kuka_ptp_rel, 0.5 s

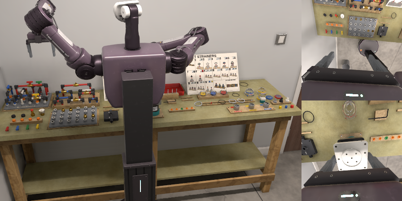R joints 105 42 -117 117 -70 3 -16, 407 -162 181, 0 0 -100, 0 -100 0, 95. L joints 16 146 -11 107 -84 55 95, 315 466 496, 0 0 -100, 0 -100 0, 110. Torso joints 858. Base. Camera -1292 133 1064, 86 -14 -49, -16 -99 0

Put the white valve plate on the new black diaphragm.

R: PTP_REL {A1 -0.02, A2 -0.38, A3 -0.92, A4 -0.64, A5 0.88, A6 -0.15, A7 -0.38}
R: GRIP(85.7)
L: PTP_REL {A1 0.01, A2 -0.11, A3 -0.02, A4 0.08, A5 0.08, A6 -0.12, A7 0.13}
